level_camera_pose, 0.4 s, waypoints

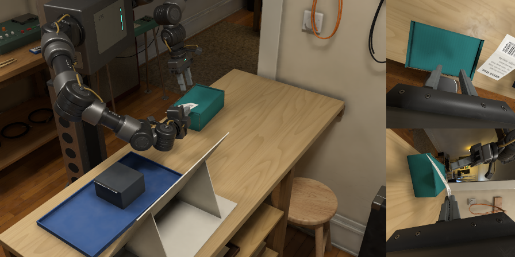R -35 892 1431, 34 9 94, -11 -98 14, 0. L -38 886 1616, 21 97 -12, -48 0 -88, 41. Base. Camera 1879, -1 56 83, 100 1 0
R491723608534509594489402514000 L490722654521597488452500412041 B500500500

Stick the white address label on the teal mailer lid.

R501727627520507598484402511000 L490722654522597488452500413040
